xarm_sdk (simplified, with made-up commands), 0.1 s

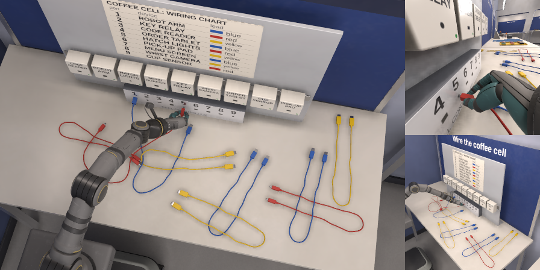R 688 -219 55, 75 -1 -66, -1 -100 0, 1, tips 12 30 104, 14 49 105, 5 38 53. Base. Camera -34 -450 1755, 36 8 -93, 21 -98 0
arm.set_servo_cartesian([688.4, -219.1, 55.5, 179.8, -48.6, -0.5])
arm.set_gripper_position(10)
arm.move_thumb(12.4, 29.8, 104.3)
arm.move_index(13.6, 49.2, 105.1)
arm.move_middle(5.5, 37.6, 53.0)
base.move(0.0, 0.0, 0.0)

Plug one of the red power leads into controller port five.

arm.set_servo_cartesian([690.7, -216.1, 53.4, 179.8, -48.6, -2.5])
arm.set_gripper_position(4)
arm.move_thumb(16.4, 52.8, 94.3)
arm.move_index(17.6, 27.2, 95.1)
base.move(0.1, 0.1, 0.0)
